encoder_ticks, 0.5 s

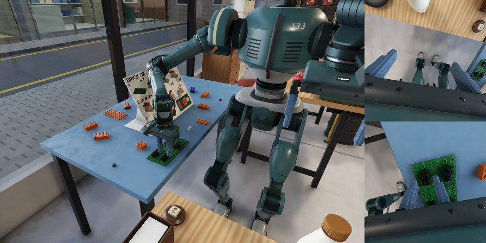R joints 33 55 -54 105 -123 84 42, 399 -287 51, 1 0 -100, 0 -100 0, 31. L joints 86 30 -62 84 83 -115 51, 512 169 360, 0 0 -100, 0 -100 0, 110. Torso joints 379. Base. Camera 946 109 575, -75 -43 -50, -50 87 0
2421,2668,1436,3244,652,3006,2524,31,3024,2392,1340,3005,2994,739,2634,110,379,0,0,2048

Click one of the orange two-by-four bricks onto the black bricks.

2476,2781,1520,3365,789,3112,2551,41,3024,2392,1340,3005,2994,739,2634,110,379,0,0,2048
